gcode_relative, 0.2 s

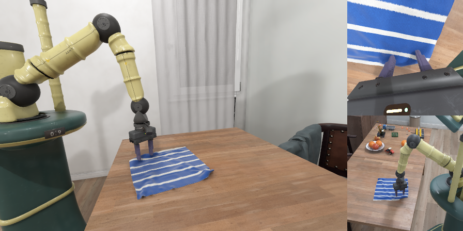R 356 303 28, 0 1 -100, -20 -98 -1, 54. Camera 847 -144 339, -57 80 -21, 82 57 -5

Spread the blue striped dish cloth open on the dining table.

G91 G1 X0.7 Y0.1 Z-3.5
